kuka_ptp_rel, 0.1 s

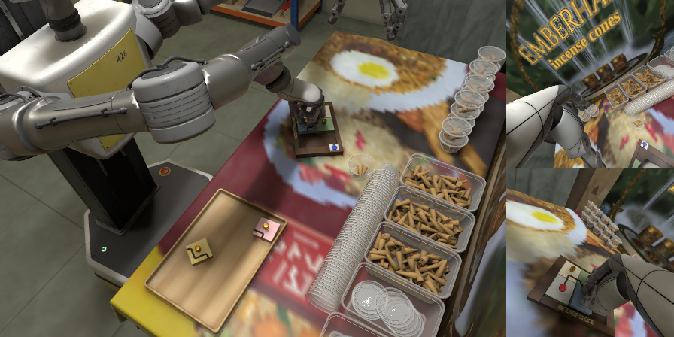R joints 111 16 -91 90 -110 62 -95, 525 209 48, 2 1 -100, 92 38 3, 2, tips 17 41 134, 26 60 135, 6 59 135, -11 46 60. L joints 84 63 -37 113 77 -106 62, 625 231 324, 0 0 -100, -100 0 0, 104, tips 9 10 133, 25 -112 135, 7 -113 135, -11 -113 131. Torso joints 467. Camera 772 -470 754, -33 53 -78, 89 45 -8

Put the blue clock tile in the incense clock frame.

R: PTP_REL {A1 -0.03, A2 -0.13, A3 -0.04, A4 0.06, A5 -0.13, A6 0.03, A7 0.22}
R: GRIP(0.0)
